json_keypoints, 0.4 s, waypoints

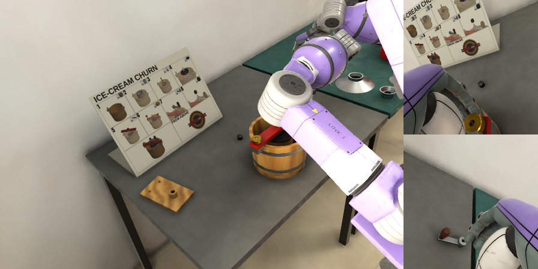R 661 -270 961, 0 0 -100, 97 -26 0, 47, tips 15 16 124, 24 77 125, 7 78 125, -10 40 66. L 523 -58 945, 0 0 -100, -85 -53 0, 19, tips 15 -29 124, 23 -64 125, 6 -63 124, -10 -43 56. Base. Camera -19 678 1557, 66 -44 -61, -64 -76 -14
{"right": {"points": [661.2, -269.6, 1080.7, 628.7, -260.8, 960.8, 693.2, -278.2, 960.6], "thumb": [15.1, 15.7, 124.1], "index": [24.1, 77.1, 125.0], "middle": [6.6, 77.8, 125.2], "ring": [-10.2, 40.1, 66.0]}, "left": {"points": [523.4, -57.7, 1064.9, 506.8, -68.3, 944.9, 540.1, -47.2, 944.9], "thumb": [15.3, -29.4, 123.8], "index": [23.4, -64.4, 125.2], "middle": [5.6, -63.3, 124.5], "ring": [-10.1, -42.9, 55.6]}, "base": [0.0, 0.0, 0.000]}

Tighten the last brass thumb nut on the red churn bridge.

{"right": {"points": [661.2, -269.5, 1080.7, 628.7, -260.7, 960.8, 693.2, -278.1, 960.7], "thumb": [15.2, 15.8, 124.1], "index": [24.1, 76.7, 124.9], "middle": [6.6, 77.9, 125.2], "ring": [-10.2, 40.1, 66.1]}, "left": {"points": [523.3, -57.1, 1065.1, 511.8, -61.1, 945.0, 535.0, -53.1, 945.1], "thumb": [16.3, -47.3, 118.8], "index": [22.4, -54.4, 122.2], "middle": [5.5, -55.2, 121.4], "ring": [-10.1, -42.7, 55.7]}, "base": [0.2, 0.0, 0.000]}
